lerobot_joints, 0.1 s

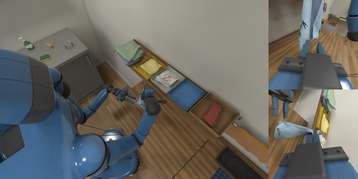R joints -3 25 134 50 -108 -99, 508 -34 398, 43 74 -51, 40 36 85, 6. L joints 6 -12 123 73 -76 -65, 443 43 219, 41 -89 -18, -91 -42 0, 30. Torso joints 658. Base. Camera 205 -392 1138, 28 47 -84, 78 -62 -9
{"right_j1.pos": -2.8, "right_j2.pos": 24.9, "right_j3.pos": 134.4, "right_j4.pos": 49.6, "right_j5.pos": -108.4, "right_j6.pos": -98.7, "right_grip.pos": 6, "left_j1.pos": 5.6, "left_j2.pos": -11.9, "left_j3.pos": 122.9, "left_j4.pos": 73.0, "left_j5.pos": -76.1, "left_j6.pos": -65.2, "left_grip.pos": 31, "t1.pos": 658.3, "forward.pos": 0.0, "left.pos": 0.0, "turn_left.pos": 0.0}

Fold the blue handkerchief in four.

{"right_j1.pos": -2.8, "right_j2.pos": 24.9, "right_j3.pos": 134.4, "right_j4.pos": 49.6, "right_j5.pos": -108.4, "right_j6.pos": -98.7, "right_grip.pos": 2, "left_j1.pos": 5.6, "left_j2.pos": -11.9, "left_j3.pos": 122.9, "left_j4.pos": 73.0, "left_j5.pos": -76.1, "left_j6.pos": -65.2, "left_grip.pos": 31, "t1.pos": 658.3, "forward.pos": 0.0, "left.pos": -0.1, "turn_left.pos": 0.0}
